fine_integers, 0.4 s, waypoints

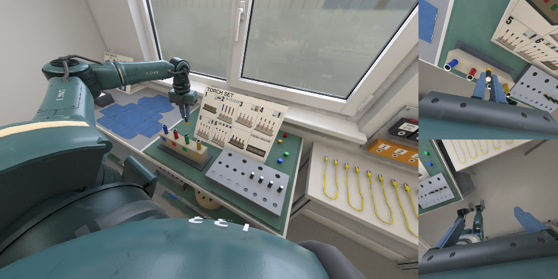R 380 -336 499, 0 0 -100, 0 -100 0, 110. L 458 471 216, -1 0 -100, 36 -93 0, 13. Base. Head 38 44. Camera 94 50 591, 57 44 -70, 61 -79 0
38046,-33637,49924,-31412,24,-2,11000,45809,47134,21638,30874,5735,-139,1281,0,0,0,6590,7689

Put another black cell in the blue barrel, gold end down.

38041,-33637,49934,-31418,23,-7,11000,39513,56833,22090,30891,5752,-155,880,-16,10,1,6567,7684
